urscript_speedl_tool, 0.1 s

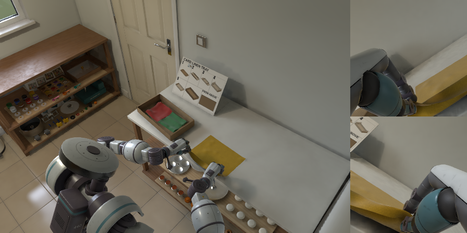R 165 1431 958, 38 82 43, 54 -58 61, 0, tips 21 47 155, 30 67 156, 5 65 156. L -5 1427 1127, 44 82 38, -62 58 -53, 0, tips 21 -49 154, 30 -65 156, 5 -61 155. Base. Camera 2293, -4 71 71, 100 6 0

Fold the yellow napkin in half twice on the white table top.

speedl(in_tool([-0.004, 0.062, -0.014, 0.38, -0.04, -0.02]), a=5) # right
rq_move(255) # right
set_thumb([0.000, 0.000, 0.000]) # right
set_index([0.000, 0.000, 0.000]) # right
set_middle([0.000, 0.000, 0.000]) # right
speedl(in_tool([0.001, -0.078, -0.011, -0.32, 0.00, -0.01]), a=5) # left
rq_move(255) # left
set_thumb([0.000, 0.000, 0.000]) # left
set_index([0.000, 0.000, 0.000]) # left
set_middle([0.000, 0.000, 0.000]) # left
set_base([0.000, 0.000, 0.00])
